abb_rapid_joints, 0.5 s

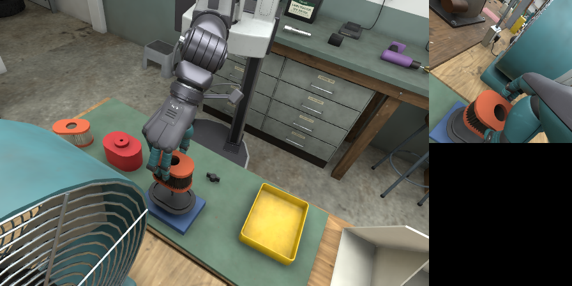R joints -11 93 155 -17 -60 29, 783 111 183, 0 0 -100, 97 -24 0, 50, tips 15 14 122, 23 80 123, 6 79 123, -8 29 64, -17 31 57. Torso joints 706. Camera 1111 240 610, -70 -10 -71, -28 95 13
MoveAbsJ [-11.1,93.4,155.1,-17.0,-60.3,29.2], vmax, fine, tool0;
g_MoveTo 50.5;
Set_thumb [15.3,14.0,122.1];
Set_index [23.5,79.6,122.9];
Set_middle [6.0,79.5,122.9];
Set_ring [-7.7,28.7,64.2];
Set_little [-17.0,31.3,56.7];
Set_torso [705.8];

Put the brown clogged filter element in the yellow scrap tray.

MoveAbsJ [-13.6,98.6,160.2,-15.0,-64.8,25.4], vmax, fine, tool0;
g_MoveTo 36.0;
Set_thumb [17.1,38.8,116.0];
Set_index [22.6,66.9,121.9];
Set_middle [5.5,66.5,119.9];
Set_ring [-7.8,28.8,62.8];
Set_little [-16.6,31.3,57.3];
